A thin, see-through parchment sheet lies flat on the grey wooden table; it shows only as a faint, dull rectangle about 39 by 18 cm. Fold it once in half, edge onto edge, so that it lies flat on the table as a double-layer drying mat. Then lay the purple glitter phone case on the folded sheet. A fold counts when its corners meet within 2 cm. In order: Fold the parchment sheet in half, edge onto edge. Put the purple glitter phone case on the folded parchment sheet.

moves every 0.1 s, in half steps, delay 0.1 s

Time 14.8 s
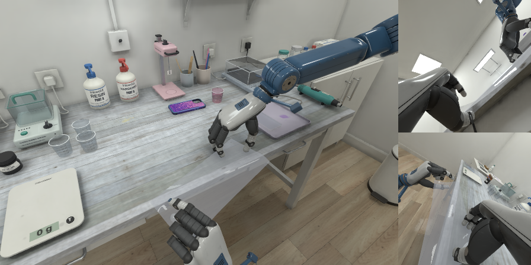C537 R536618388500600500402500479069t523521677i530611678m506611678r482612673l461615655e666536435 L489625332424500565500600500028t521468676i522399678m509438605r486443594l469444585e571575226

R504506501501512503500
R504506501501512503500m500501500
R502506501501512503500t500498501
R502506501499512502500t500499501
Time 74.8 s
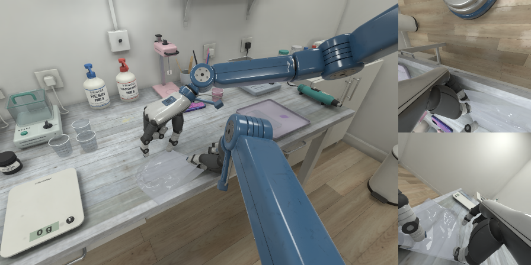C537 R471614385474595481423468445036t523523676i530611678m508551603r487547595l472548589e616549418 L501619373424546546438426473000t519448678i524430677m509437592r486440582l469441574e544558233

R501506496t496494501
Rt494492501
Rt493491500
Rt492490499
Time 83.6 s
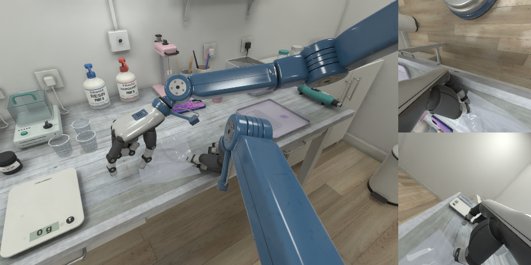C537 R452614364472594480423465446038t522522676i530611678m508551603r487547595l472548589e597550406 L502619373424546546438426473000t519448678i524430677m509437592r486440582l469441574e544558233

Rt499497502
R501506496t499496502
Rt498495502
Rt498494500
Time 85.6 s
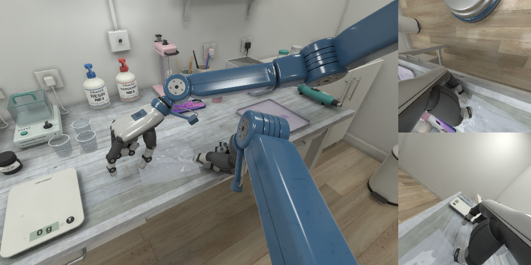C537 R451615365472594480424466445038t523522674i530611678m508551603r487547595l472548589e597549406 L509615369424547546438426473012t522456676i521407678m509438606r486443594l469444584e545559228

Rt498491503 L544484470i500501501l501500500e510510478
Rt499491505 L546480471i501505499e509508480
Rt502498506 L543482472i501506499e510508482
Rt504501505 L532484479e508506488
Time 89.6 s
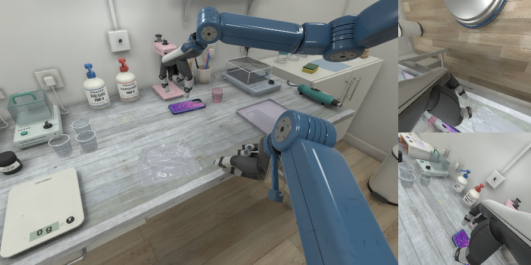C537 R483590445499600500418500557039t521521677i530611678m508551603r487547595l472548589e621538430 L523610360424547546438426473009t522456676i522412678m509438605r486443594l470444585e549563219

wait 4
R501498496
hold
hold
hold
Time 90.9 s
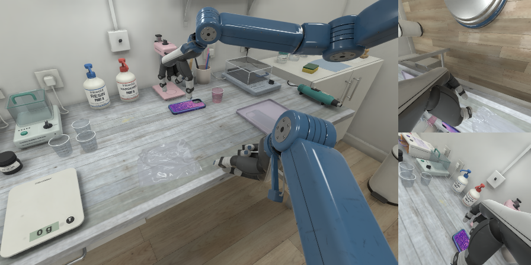C537 R483591445500600500418500557062t521507677i530627679m509553614r486549606l471549598e621538430 L523610360424547546438426473009t522456676i522412678m509438605r486443594l470444585e549563219

Rm499505511r499505511l499504509
Rm500506511r500505510l499505509
Rm500507511r500506510l499506509
Rm500508511r500507510l500506508
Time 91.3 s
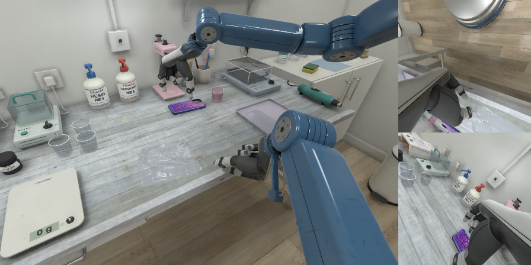C537 R483591445500600500418500557067t521505677i530627678m507559628r484554620l469554610e621538430 L523610360424547546438426473009t522456676i522412678m509438605r486443594l470444585e549563219

Rm500508510r500507510l500507508
Rm499509510r500508510l500507508
Rm500510510r500509509l500508508
R503498499t500503500i497496500m501533528r500528527l500515519
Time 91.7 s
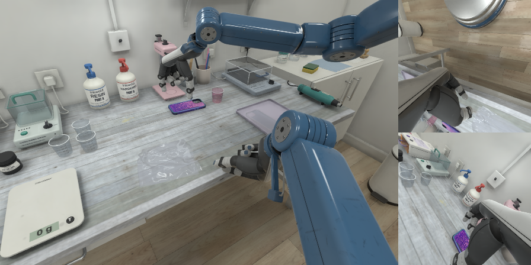C537 R483591445500600500418500557072t521505677i532629678m507569642r484563633l468562621e621538430 L523610360424547546438426473009t522456676i522412678m509438605r486443594l470444585e549563219

R505508504500506500500t500499500i499500500m499547533r498561536l497541532
R509518511501514498500t500496500i500504500m499543522r498548528l492565523
R512530521501520498500m498531508r498533511
R516532529503526499500m499515501r499515501
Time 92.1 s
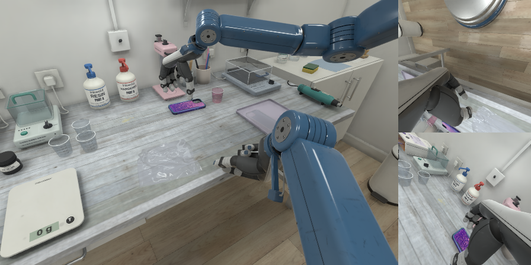C537 R484593446500600500420500560096t521505677i530628678m507616677r483617671l465607656e621539429 L523610360424547546438426473009t522456676i522412678m509438605r486443594l470444585e549563219

R518536535503530499500
R518534542503532499500
R516532546503532499500m500501500
R516526546504534499500e477506486
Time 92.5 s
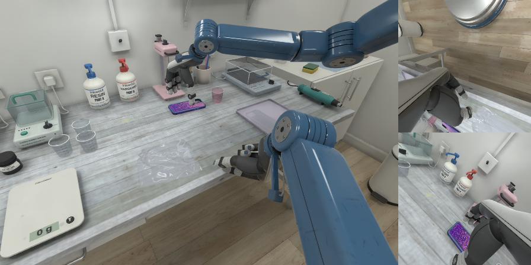C537 R487601453501600500434501575108t521502677i530631678m505631678r482632673l461633652e620542426 L523610360424547546438426473009t522456676i522412678m509438605r486443594l470444585e549563219

R511522542504532499500
R509518537503528499500
R507514530503522499500
R506508525503516499500
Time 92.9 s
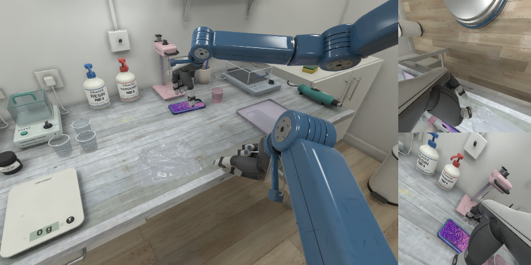C537 R489606463502600500452501588108t521502677i530631678m505631678r482632672l461633652e616544424 L523610360424547546438426473009t522456676i522412678m509438605r486443594l470444585e549563219

R504504512
hold
hold
hold
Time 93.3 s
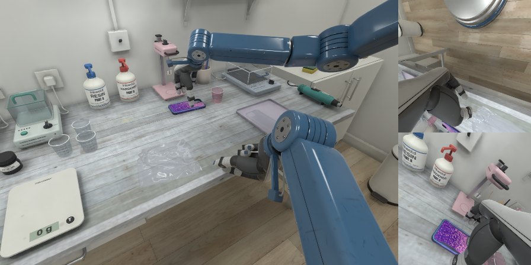C537 R490608466503600500459501591108t521502677i530631678m505631678r482632672l461633652e614544423 L523610360424547546438426473009t522456676i522412678m509438605r486443594l470444585e549563219

hold
hold
R500496500
hold
hold
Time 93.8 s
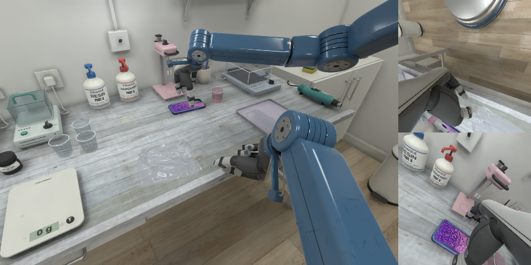C537 R490608467503600501458500591108t521502677i530631678m505631678r482632672l461633652e614544423 L523610360424547546438426473009t522456676i522412678m509438605r486443594l470444585e549563219

hold
R503510497
R503524499
R503534497
R501532498
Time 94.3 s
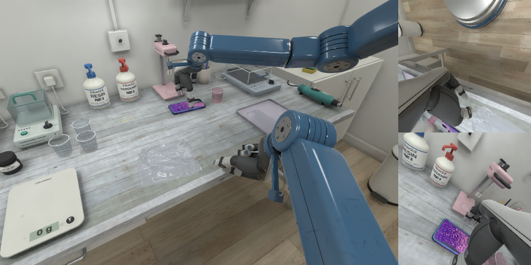C537 R490611466503600501458500591108t521502677i530631678m505631678r482632672l461633652e614544422 L523610360424547546438426473009t522456676i522412678m509438605r486443594l470444585e549563219

R501528496
R503522497
R503516497
R501512498
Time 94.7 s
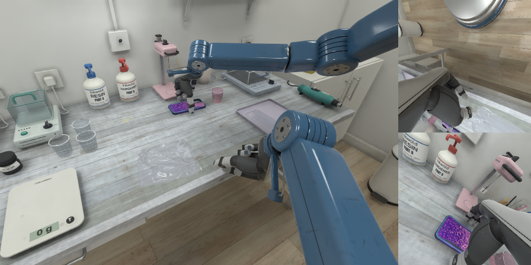C537 R490617466503600501458501591108t521502677i530631678m505631678r482632672l461633652e613546420 L523610360424547546438426473009t522456676i522412678m509438605r486443594l470444585e549563219

hold
R503502499
Rt501503500i500499500m500499500
Rt501510501i500496500m500497500
Rt501515501i500493500m500495500r500494500l500495502
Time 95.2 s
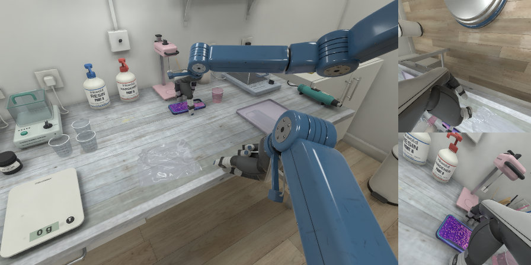C537 R490619466503600501458500591108t521502677i530631678m505631678r482632672l461633652e613547419 L523610360424547546438426473009t522456676i522412678m509438605r486443594l470444585e549563219

Rt501513500
R503504499m500497500r500493500l500494502
Rt501507500i500496500m500496500r500494500l500495501
Rt500506500i500494500m500495500r500493500l500494501
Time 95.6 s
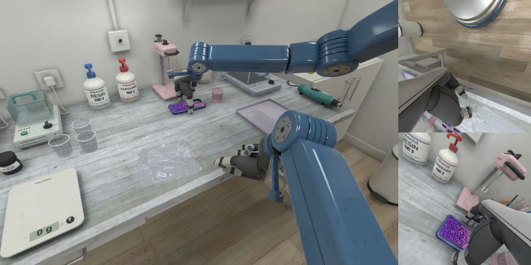C537 R490618466503600500458501591093t521512677i530625678m506626678r482626672l461628654e613546419 L523610360424547546438426473009t522456676i522412678m509438605r486443594l470444585e549563220

Rm500495500l500495500
Ri500495500m500496500r500496500l500496500
Rt501506500i500495500m500497500r500497500l500497500
Rm500497500r500497500l500497500
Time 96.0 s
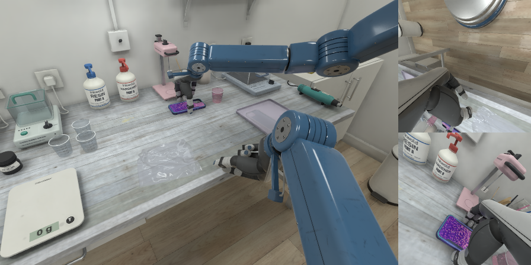C537 R489618466502600500458501591086t521514677i529621678m506620678r482618672l461620655e613546419 L523610360424547546438426473009t522456676i522412678m509438605r486443594l470444585e549563220

Rt501506500i500495500m500497500r500497500
Rt501506500m500497500r500497500l500497500
Rt501507500i500496500m500497500r500497500 Li500502500
R503492497i500496500m500497500r500497500l500498500 L496496499t500496500i500505500
R503480492r500499500 L489496501i500506500
R500460481t500507500i500496500m500497500l500498500 L484494503t500496500i500506500
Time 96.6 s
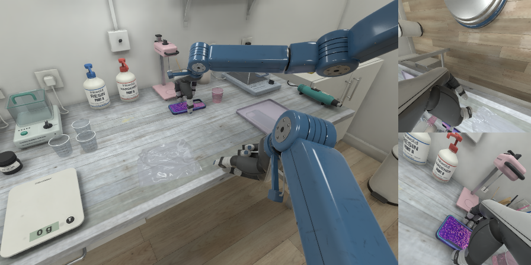C537 R490618466503600501458501591081t522516677i529618678m506617678r482615673l461616655e613547419 L523610360424547546438426473008t522455676i522413678m509438605r486443594l470444585e549563220

R497446465 L482492504t500496500i501506500
R491438444e489494501 L477492505t500496500i501506500
R487440426e483498494 L473494506t500496500i501506500
R484442410499500502500e479504487 L468494508t500496500i501506500
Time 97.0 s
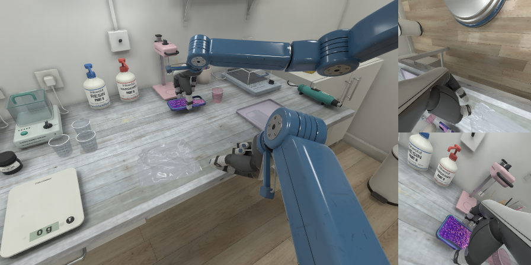C537 R489610460502600501459500591081t522516677i529617678m506617678r482614673l460614655e614546420 L519609361424547545438426473000t522449676i523421679m509438605r486443594l470444585e547561221

R483448399497502503500e478510478 L465496509t499496500
R483456395496502505500t499507499m500497499r500499500e477514473 L463498509t499496500
R481460392496500505500e474516470 L463504509t500496500i500501500
R482466391494500506500e474520466 L465506509t500495500
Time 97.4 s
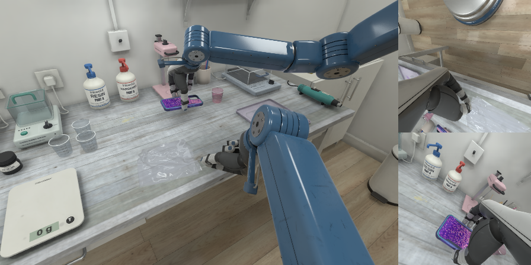C537 R485599441499600501460499592080t522516677i529617678m505617678r482614673l460614655e612548417 L511609363424547545438426473000t521445677i524426679m509438605r486443594l470444585e545559223

R481468388494500506500e470520463 L470510507t500497499i500505499m500500499r500500499
R481472388496502507500e468520458 L475512504t500497499i500504499m500500497r500499497l500500498
R481476386496502507500e467520455 L480512504i500503499
R481480386496502507500e465520452 L487512502t501495499i501504499m500500496r500499497l500499497
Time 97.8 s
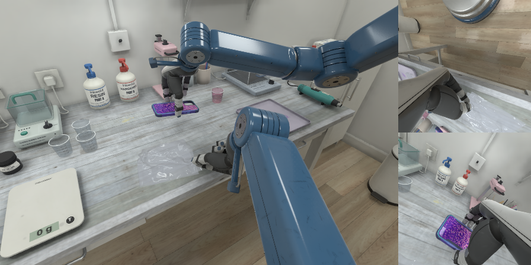C537 R481594419493600499461499592080t521516677i529617678m505617678r482614673l460614655e608553410 L504611366424547545438426473000t521444677i523426679m509438604r486443593l470444584e543558225

R481484386496500507500e467520449 L494514500m500500496r500500497l501499497
R479486385495500509500e467520447 L498512499m500500496r500499496l501499497
R481490386495500509500e469520443 L500510500t500497499i500503499m500500498r500500498
R483494389495502509500e471520442 L503510499t500498499m500500501r499500500l500501500
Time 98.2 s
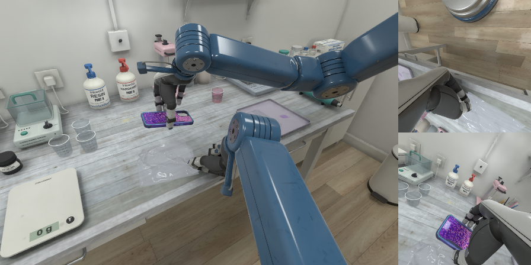C537 R477591397487599496462499592080t521516677i529617678m505617678r482614673l460614655e603557401 L502614366424547545438426473000t521443677i524426679m509438599r486442588l470443580e543557226

R483498393494502511500e475520443 L503512499i500502499m500500503r500500502l500501501
R486504403494502511500e482520447 L501514496r500500502l500501502
R492508417494502511500e490520454 L501512496t500493498i501507498m500500501r500500501l501500501
R496512435495502509500 L503508499t501491498i501508498m500500496r500499497l501499497
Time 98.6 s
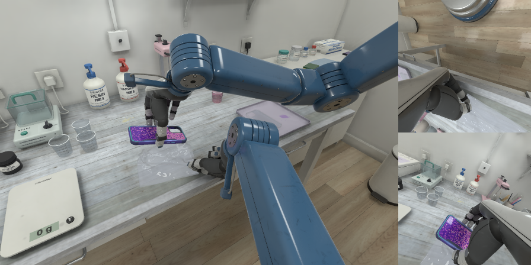C537 R473591375480598493464499593080t521516677i529617678m505617678r482614673l460614655e599562389 L502617366424547545438426473000t521446677i524429678m509438601r486442589l470444581e544558226

R499516453496500507500 L503506499r500500496
R500510475 Lm500500496r500499496l501499497
R501502490499500502500 Lt501491497m500500496r499499496l500499497
Lt501490497m500500496l500499497
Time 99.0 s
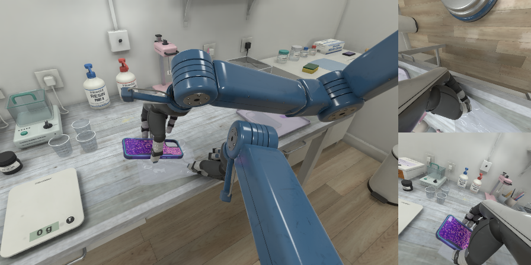C537 R472594365475596491464500593080t521516677i529617678m505617678r482614673l460614655e600565384 L502619366424546546438426473000t521446678i524430678m509438597r486442586l470443578e544559227

R503498499 Lm500499496r499499497
Lr500499498l500499498
hold
Lr500499499
hold
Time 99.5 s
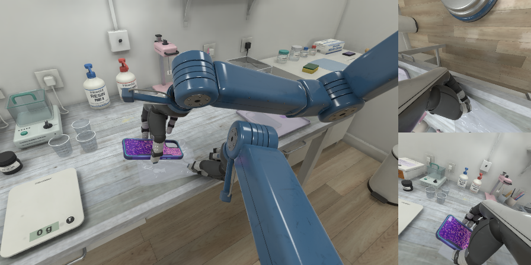C537 R472594365475596491464500593080t521516677i529617678m505617678r482614673l460614655e600565384 L502619366424546546438426473000t521445677i524430678m509437592r486440582l469441574e544559226

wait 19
Rt498507500
hold
hold
hold
hold
Rt501508500m501497500
hold
hold
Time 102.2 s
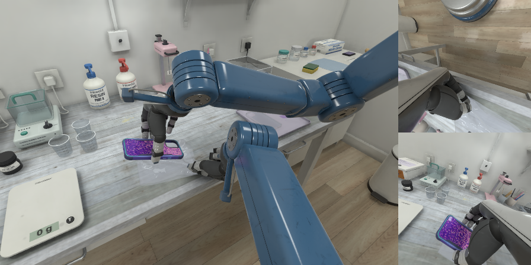C537 R472594365475596491464500593081t520515677i529617678m506617678r482614673l460614655e600565384 L502619366424546546438426473000t521445677i524430678m509437592r486440582l469441574e544559226

hold
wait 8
Rt502507500m500496499
hold
hold
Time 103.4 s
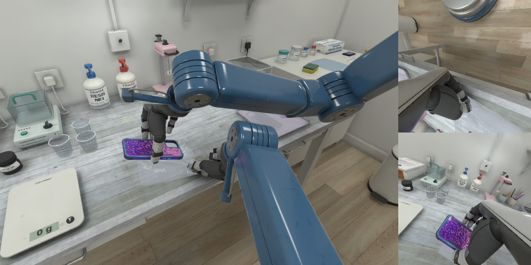C537 R472594365475596491464500593080t521516677i529617678m506617678r482614673l460614655e600565384 L502619366424546546438426473000t521445677i524430678m509437592r486440582l469441574e544559226

hold
hold
hold
hold
Rt499508500
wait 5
R501508498
R501520498499500502500
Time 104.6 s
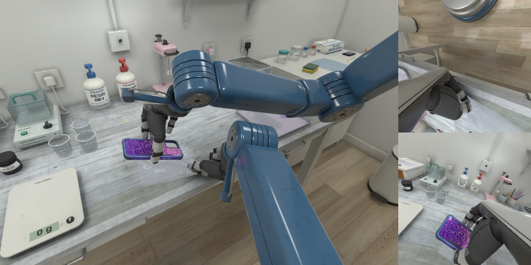C537 R472594365475596491464500593080t521515677i529617678m506617678r482614673l460614655e600565384 L502619366424546546438426473000t521445677i524430678m509437592r486440582l469441574e544559226

R503530497
R503532499499500504500
R502532501498500506500
R503532505
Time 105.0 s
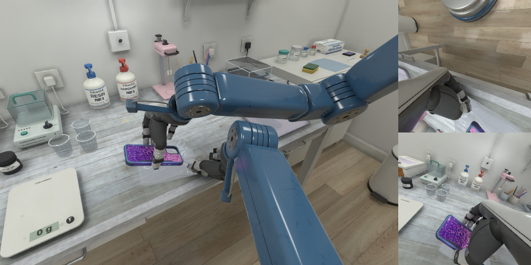C537 R472600365474596490464500593080t521515677i529617678m506617678r482614673l460614655e602567383 L502619366424546546438426473000t521446677i524430678m509437592r486440582l469441574e544559226

R500528513499500504500e512500508
R497522520499500504500e508498513
R495514528e504496514
R495512528e502496511
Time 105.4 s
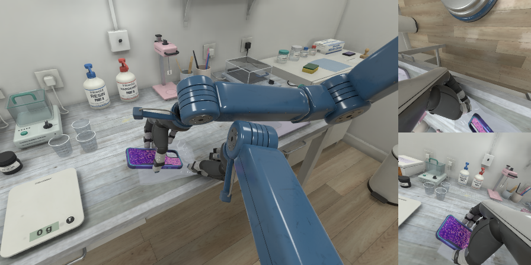C537 R471606368471595489464500593080t521515677i529617678m506617678r482614673l460614655e605567384 L502619366424546546438426473000t521446677i524430678m509437592r486440582l469441574e544558226

R497508533501500503500
R500506532
R506504527
R506500519
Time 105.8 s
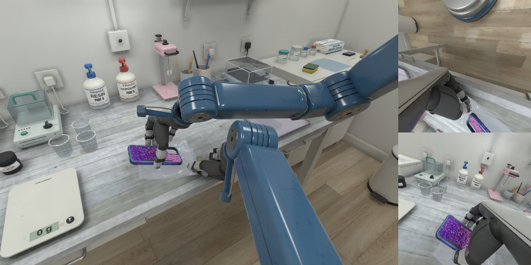C537 R470609375471595489464500593080t521515677i529617678m506617678r482614673l460614655e607567387 L502619366424546546438426473000t521446677i524430678m509437592r486440582l469441574e544558226

R505498510
hold
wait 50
Rt500508499i501497500m499497500r501499500
hold
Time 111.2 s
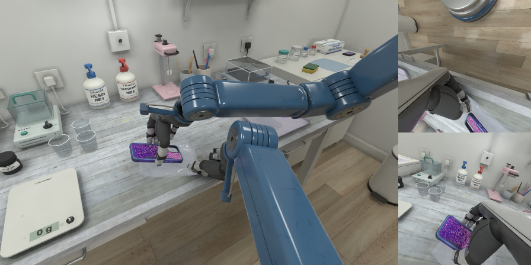C537 R471609377470595489464500593080t521515677i529617678m506617678r482614673l460614655e608567389 L502619366424546546438426473000t521446677i524430678m509437592r486440582l469441574e544558226

hold
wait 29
Rt501507500i499497500m501496499r499500500
hold
hold
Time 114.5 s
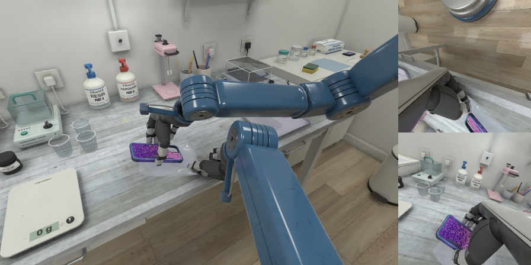C537 R471609377470595489464500593080t521516677i530617678m505617678r483614673l460614655e608567389 L502619366424546546438426473000t521446677i524430678m509437592r486440582l469441574e544558226

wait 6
Rt499507499
hold
hold
hold
